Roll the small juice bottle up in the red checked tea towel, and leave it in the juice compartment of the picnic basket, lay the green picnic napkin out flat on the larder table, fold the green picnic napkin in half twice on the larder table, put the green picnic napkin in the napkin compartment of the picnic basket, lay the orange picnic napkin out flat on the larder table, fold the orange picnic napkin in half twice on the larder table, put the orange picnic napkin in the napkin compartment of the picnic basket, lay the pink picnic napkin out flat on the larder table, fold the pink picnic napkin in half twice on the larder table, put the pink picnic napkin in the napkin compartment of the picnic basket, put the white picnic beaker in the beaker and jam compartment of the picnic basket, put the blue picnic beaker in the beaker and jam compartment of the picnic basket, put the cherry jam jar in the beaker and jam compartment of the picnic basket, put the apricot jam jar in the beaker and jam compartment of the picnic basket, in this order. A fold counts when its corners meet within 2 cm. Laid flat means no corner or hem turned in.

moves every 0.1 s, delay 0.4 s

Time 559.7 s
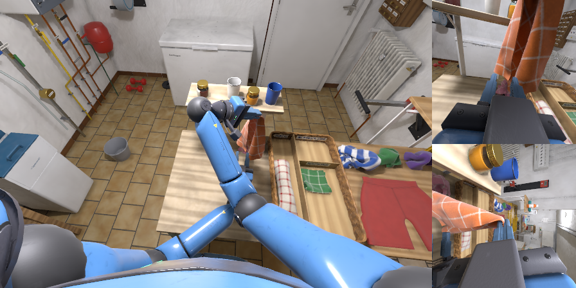C553 R539618373584542534539409516002e525632293 L529669365518508598598500482032e455652260 E506554

L503501507
L502501508
L501501509
L501501509
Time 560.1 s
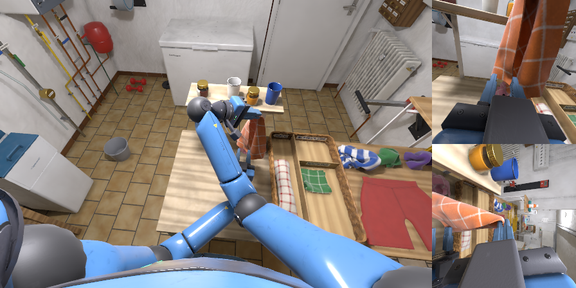C553 R539618373584542534539409516002e525632293 L531669369518508598598500482032e458652263 E506554

L502500509
L502500506
L501501504
hold
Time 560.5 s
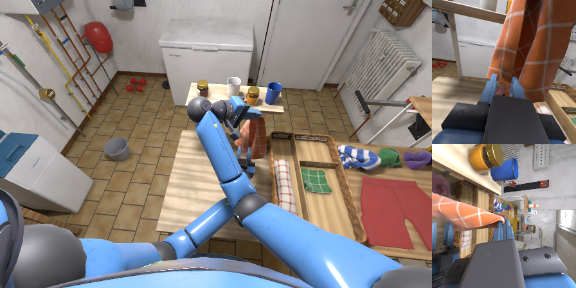C553 R539618373584542534539409516002e525632293 L532670372518508598598500482032e460651265 E506554

hold
hold
hold
hold
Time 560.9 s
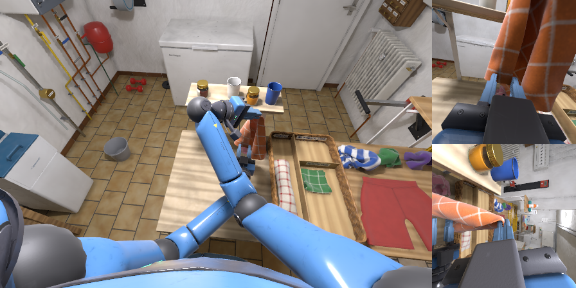C553 R539618373584542534539409516002e525632293 L533670375518508598598500482032e462651267 E506554

hold
hold
hold
hold
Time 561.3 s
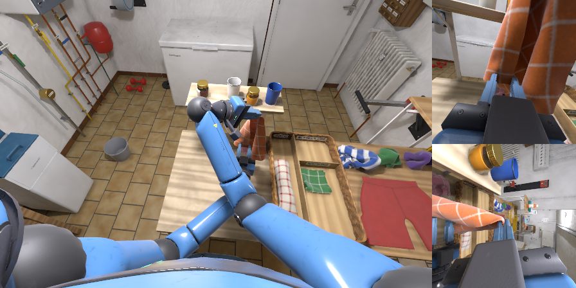C553 R539618373584542534539409516002e525632293 L533670375518508598598500482032e462651267 E506554

hold
hold
hold
hold
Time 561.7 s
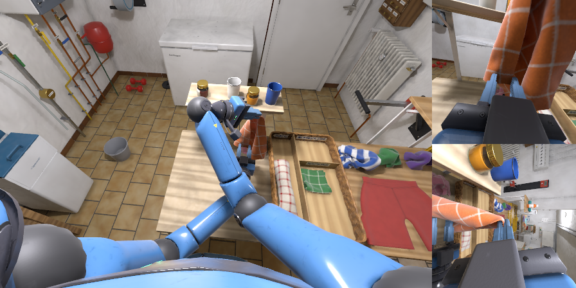C553 R539618373584542534539409516002e525632293 L533670375518508598598500482032e462651267 E506554

hold
hold
hold
hold
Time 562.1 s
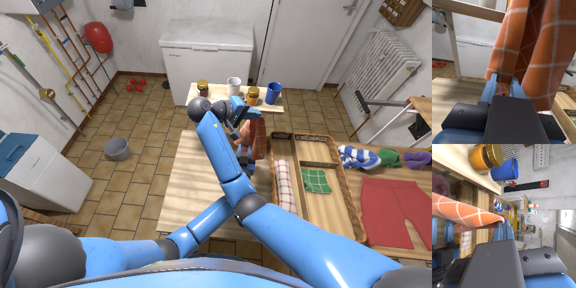C553 R539618373584542534539409516002e525632293 L533670375518508598598500482032e462651267 E506554

hold
hold
hold
hold
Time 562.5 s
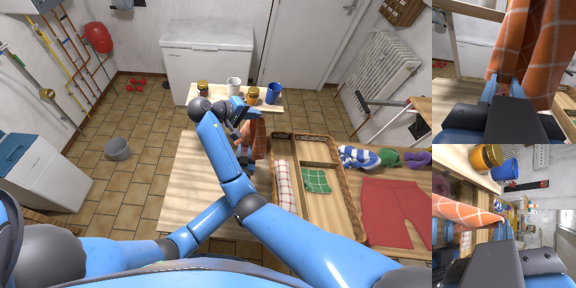C553 R539618373584542534539409516002e525632293 L533670375518508598598500482032e462651267 E506554

hold
hold
hold
L500499500500500500512
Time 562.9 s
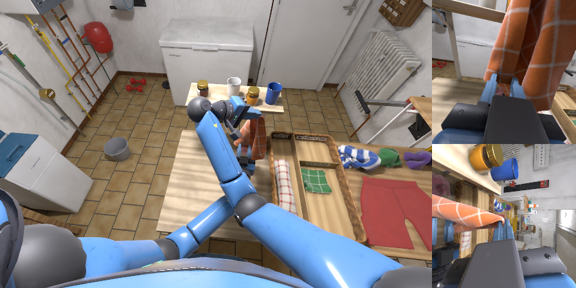C553 R539618373584542534539409516002e525632293 L533670375518508598598500482032e462651267 E506554

hold
hold
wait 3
L501500499
L502500498
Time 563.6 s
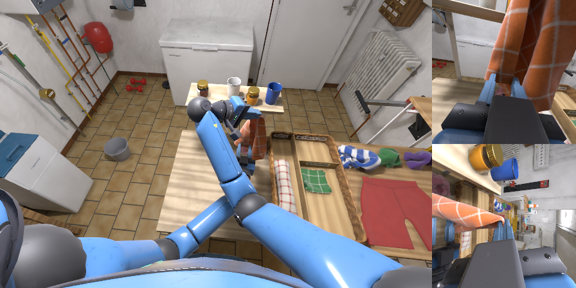C553 R539618373584542534539409516002e525632293 L533670375518508598598500482043e462651267 E506554

L502499497
L502499496
L502500496
L502500497
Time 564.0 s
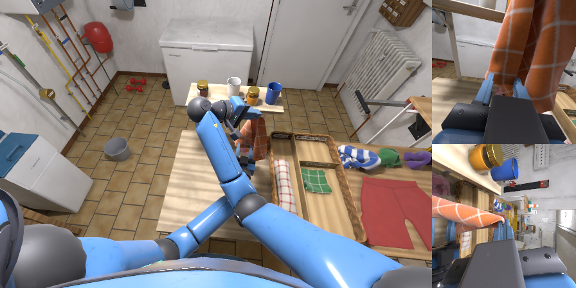C553 R539618373584542534539409516002e525632293 L533670375518508598598500482044e462651267 E506554

hold
L501499499
hold
hold
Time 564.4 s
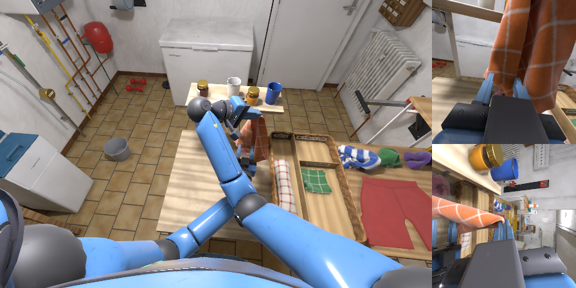C553 R539618373584542534539409516002e525632293 L534670373518508598598500482044e462651267 E506554

hold
hold
hold
hold
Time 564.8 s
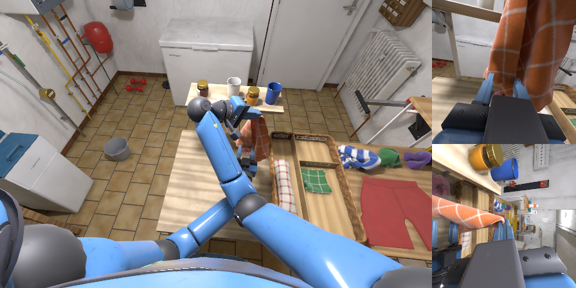C553 R539618373584542534539409516002e525632293 L534669373518508598598500482044e462651266 E506554

hold
hold
hold
hold
hold
